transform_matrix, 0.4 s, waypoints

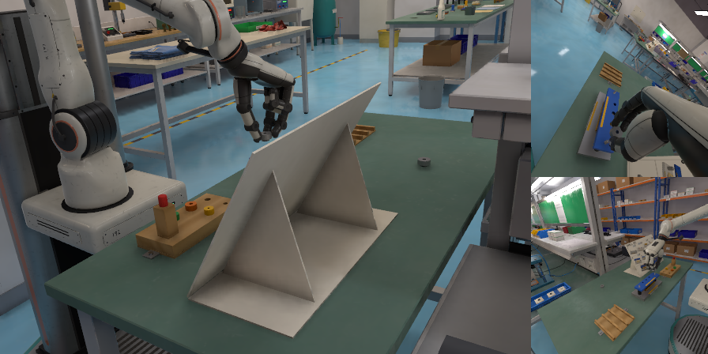R 419 222 137, 2 3 -100, 19 98 3, 19, tips 22 45 176, 34 85 178, 8 87 177, -14 60 80, -31 60 72. Base. Camera 1080 -646 465, -57 73 -37, 81 59 -7
matrix: -0.981 0.191 0.021 0.419 0.191 0.981 0.026 0.222 -0.016 0.030 -0.999 0.137; gripper: 0.019; thumb: 0.022 0.045 0.176; index: 0.034 0.085 0.178; middle: 0.008 0.087 0.177; ring: -0.014 0.060 0.080; little: -0.031 0.060 0.072
base: 0.000 0.000 0.000

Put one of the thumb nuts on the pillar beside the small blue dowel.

matrix: -0.984 0.176 0.009 0.415 0.176 0.984 0.010 0.212 -0.007 0.011 -1.000 0.120; gripper: 0.004; thumb: 0.023 0.059 0.172; index: 0.033 0.077 0.175; middle: 0.008 0.081 0.175; ring: -0.014 0.060 0.079
